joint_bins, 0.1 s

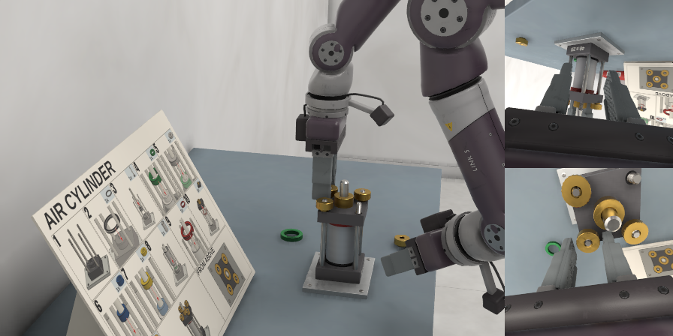R joints -19 53 23 65 0 38 11, 521 -30 140, 0 1 -100, -14 99 1, 35. L joints -3 49 63 97 -27 -80 -15, 367 73 88, 66 -48 -57, 59 81 0, 42. Torso joints 885. Base. Camera 173 1162 633, 34 -87 -35, -93 -37 1

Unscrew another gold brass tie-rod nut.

130 128 128 129 130 129 169 94 128 128 128 128 128 128 128 113 128 128 128 128
